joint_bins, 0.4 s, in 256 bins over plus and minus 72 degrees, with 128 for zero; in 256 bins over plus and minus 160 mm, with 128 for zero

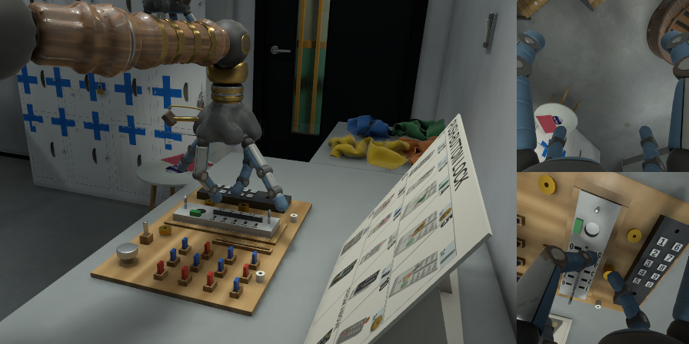R joints 15 80 -91 80 79 -89 16, 732 28 65, 0 -4 -100, 65 76 -3, 29, tips 0 -24 179, 146 0 157, 0 24 179, -146 0 158. L joints -20 97 80 118 -101 -95 -10, 489 543 284, 0 0 -100, 0 -100 0, 195, tips 0 110 179, 110 0 179, 0 -110 179, -110 0 179. Torso joints 305. Camera 839 -767 402, -5 94 -34, 100 7 3

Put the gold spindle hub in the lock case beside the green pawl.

122 126 132 117 126 126 185 38 128 128 128 128 128 128 128 128 128 128 128 128 128 128 128 128 128 128 128 255 128 128 128 128 128 128 128 128 128 128 128 128 128
